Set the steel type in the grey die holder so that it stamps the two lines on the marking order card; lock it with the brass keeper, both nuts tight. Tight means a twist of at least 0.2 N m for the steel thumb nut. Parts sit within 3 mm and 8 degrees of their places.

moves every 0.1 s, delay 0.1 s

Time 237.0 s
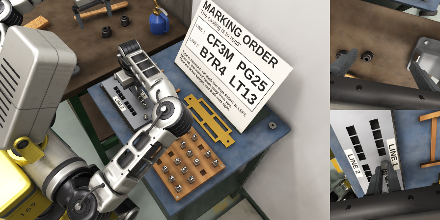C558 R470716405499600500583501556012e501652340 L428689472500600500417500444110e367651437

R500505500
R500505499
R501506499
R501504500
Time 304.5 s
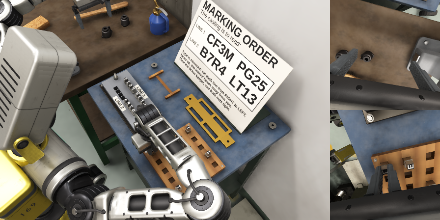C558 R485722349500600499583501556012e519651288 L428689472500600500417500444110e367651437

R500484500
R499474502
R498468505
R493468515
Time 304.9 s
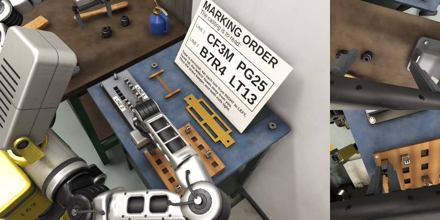C558 R485714350500600500583500556012e518650286 L428689472500600500417500444110e367651437

R485473529e490476531
R479482539e487476543
R477492542
R478499541
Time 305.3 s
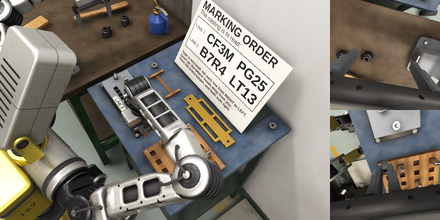C558 R478704362500600499583501556012e514641298 L428689472500600500417500444110e367651437

R479501540
R479500541
R479500541501500500500
R478500541e479498540
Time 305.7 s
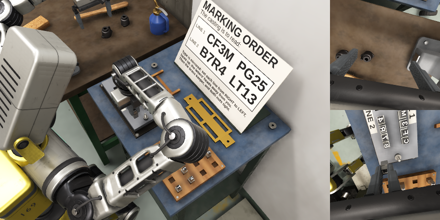C558 R469705380500600499583501556012e508638317 L428689472500600500417500444110e367651437

R478500541e476499538
R480500540e476502536
R481500537
R485503530
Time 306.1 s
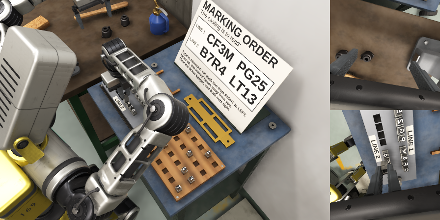C558 R460704397500600499583501556012e498639334 L428689472500600500417500444110e367651437

R490508520
R496513511
R499517505
R500516501
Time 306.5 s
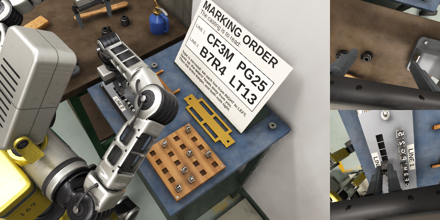C558 R456708404500600499583501556012e492642343 L428689472500600500417500444110e367651437

R500512499
R500507499
hold
hold
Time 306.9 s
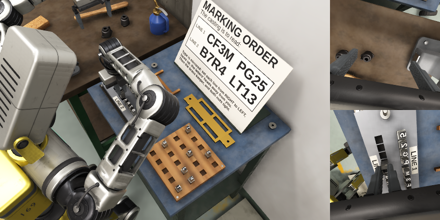C558 R456713404500600500583500556012e493644344 L428689472500600500417500444110e367651437

hold
R500501500
R500503500
R500505500
R500506500
R500506500
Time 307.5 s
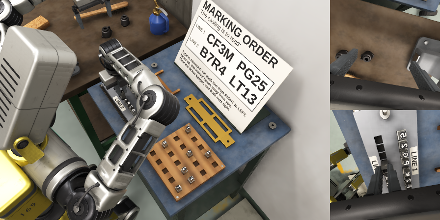C558 R456714404500600500583500556012e493644344 L428689472500600500417500444110e367651437

R500506500
R500506500
R500506500
R500505501
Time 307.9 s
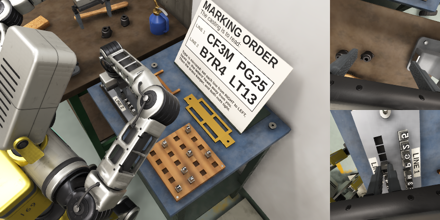C558 R456717404500600500583501556012e493646345 L428689472500600500417500444110e367651437

R500505501
hold
hold
R501500500500500500515
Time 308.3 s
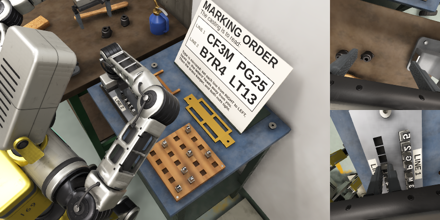C558 R455719404500600499583500556012e493646345 L428689472500600500417500444110e367651437

R501500500500500500513
hold
R500491500
R500480499
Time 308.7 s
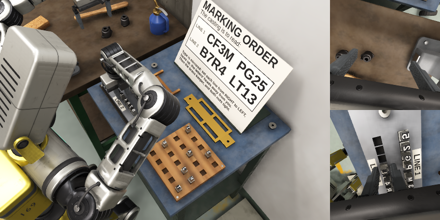C558 R456719404500600499583500556025e493646345 L428689472500600500417500444110e367651437

R506478489
R513485475
R521493464e522488466
R525498459e524490461
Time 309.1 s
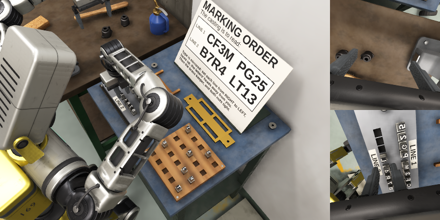C558 R458711399500600500583500556025e496642339 L428689472500600500417500444110e367651437

R526501457
R525501456
R525501456
R526501456
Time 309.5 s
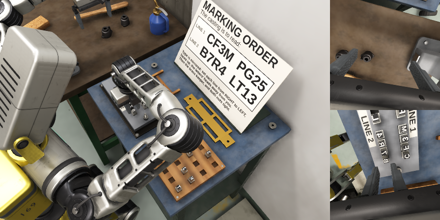C558 R469711382500600500583500556025e507640322 L428689472500600500417500444110e367651437

R526501456
R525501457e513507450
R524502457e510509448
R524502457e509515447
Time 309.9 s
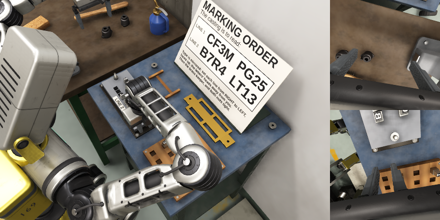C558 R480711363500600500583500556025e515643301 L428689472500600500417500444110e367651437

R525502456e506520445
R526502456e502524444
R526501456e497528445
R526501456
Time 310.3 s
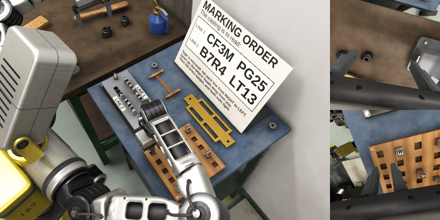C558 R491712345499600500583500556025e517651277 L428689472500600500417500444110e367651437

R525501456
R525501457
R522508462
R518516470
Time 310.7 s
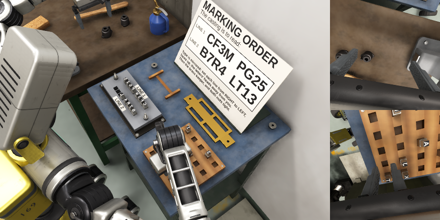C558 R501713326499600500583500556025e513668255 L428689472500600500417500444110e367651437

R511514482
R505506493
hold
hold
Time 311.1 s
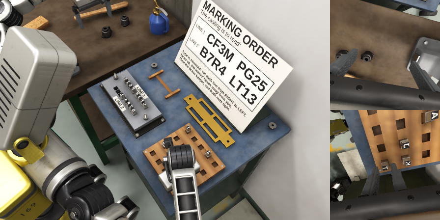C558 R506718318499600500583500556025e509678247 L428689472500600500417500444110e367651437

R501506499
R501512499
R500512499
R500508500
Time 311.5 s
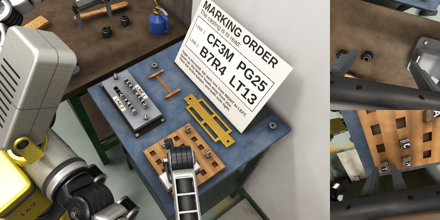C558 R507720318500600500583501556025e509679247 L428689472500600500417500444110e367651437

R500504500
hold
hold
R500500500500500500475
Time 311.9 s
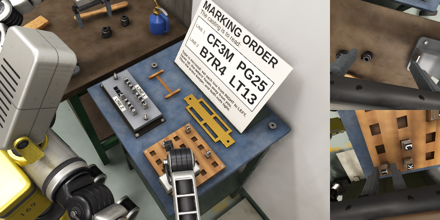C558 R507722318500600499583500556025e508679247 L428689472500600500417500444110e367651437

hold
hold
hold
R500498500
R500489500
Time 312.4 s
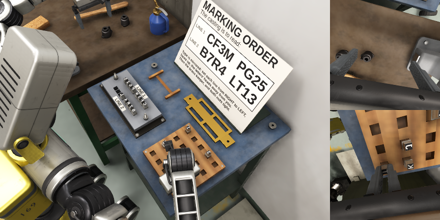C558 R507722318500600499583500556012e508679247 L428689472500600500417500444110e367651437

R500479501
R498470504
R495466509
R488470521
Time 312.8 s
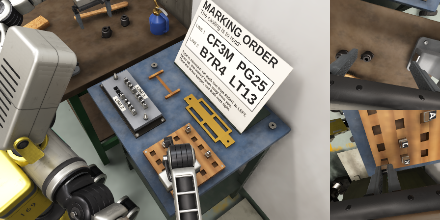C558 R506714318500600500583500556012e509677248 L428689472500600500417500444110e367651437

R480477534
R475488544
R472496547e511457549
R472500548e507461551
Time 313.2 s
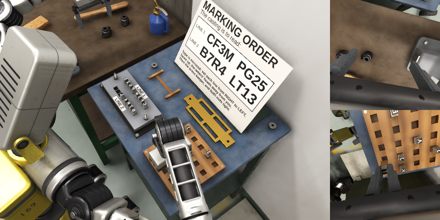C558 R500705328500600499583500556012e515661262 L428689472500600500417500444110e367651437

R473500548e502466555
R473500549e499472557
R472500549e495477557
R472500548e491482556
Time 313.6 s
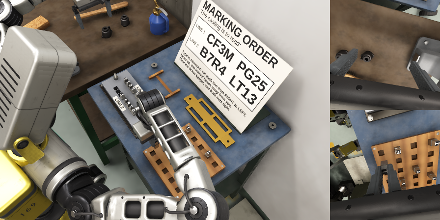C558 R487704351500600499583501556012e516646286 L428689472500600500417500444110e367651437

R473499548e487486555
R473500548e484490554
R472501549e481493553
R472502549e479497551
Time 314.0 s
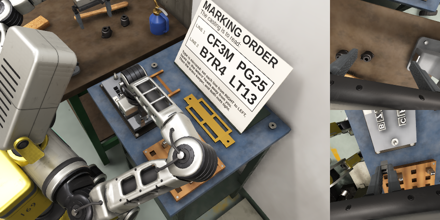C558 R475704371500600499583501556012e511639310 L428689472500600500417500444110e367651437

R473501549e476500548
R473500548e474502545
R474499547e472505543
R477499543e472506537
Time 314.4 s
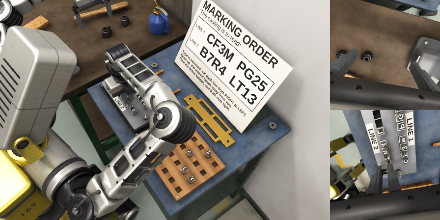C558 R463704391500600499583501556012e500639331 L428689472500600500417500444110e367651437

R481501537
R487505526
R493511516
R498516508
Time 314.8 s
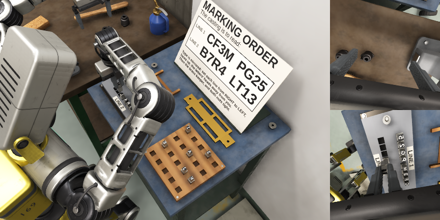C558 R454705406500600499583501556012e489642345 L428689472500600500417500444110e367651437

R500518502
R500515500
R500510500
hold
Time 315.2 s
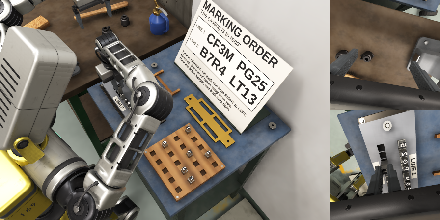C558 R453712408500600499583500556012e489645347 L428689472500600500417500444110e367651437

hold
hold
R501501499
R501503499
R501505499
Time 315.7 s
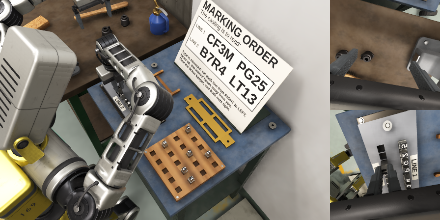C558 R453713408500600499583500556012e489645347 L428689472500600500417500444110e367651437

R500506499
R500506499
R500506500
R500506500
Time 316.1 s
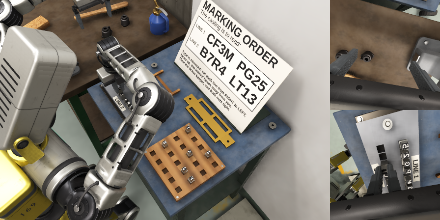C558 R453716408500600499583501556012e490646348 L428689472500600500417500444110e367651437

R500506500
R500506500
R500505501
hold
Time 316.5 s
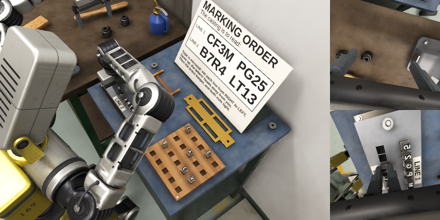C558 R453718408500600499583500556012e490647348 L428689472500600500417500444110e367651437

hold
R500500500501500500514
R500500500501500500513
hold
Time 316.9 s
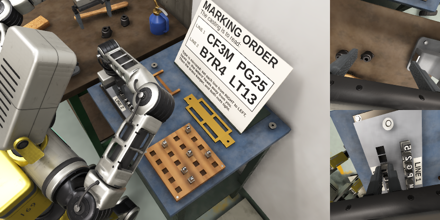C558 R453719408500600500583500556025e490648348 L428689472500600500417500444110e367651437

hold
R500496500
R500485500
R505479497
R518482490
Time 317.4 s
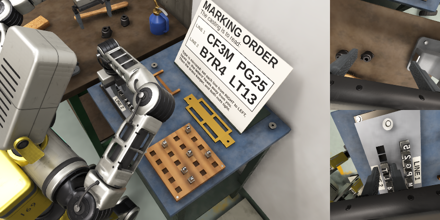C558 R453716408500600500583500556025e490646348 L428689472500600500417500444110e367651437

R531490481
R541497475e527494469
R546501472
R547502471
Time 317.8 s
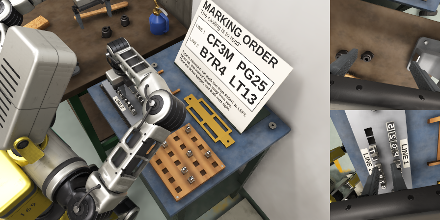C558 R465711401500600500583500556025e498643338 L428689472500600500417500444110e367651437

R547502470
R548502471
R547502471
R547502471e517506463
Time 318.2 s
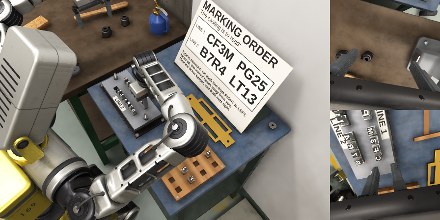C558 R485712389500600501583500556025e510645322 L428689472500600500417500444110e367651437

R548502471e514506463
R549501471e512508464
R545505473e510510469
R535513479
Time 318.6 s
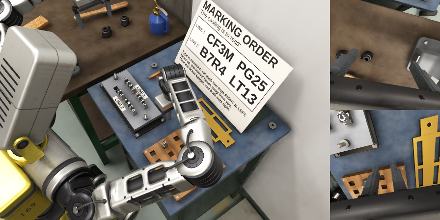C558 R503713378500600500583500556025e517648306 L428689472500600500417500444110e367651437

R523517486
R511511493
hold
hold
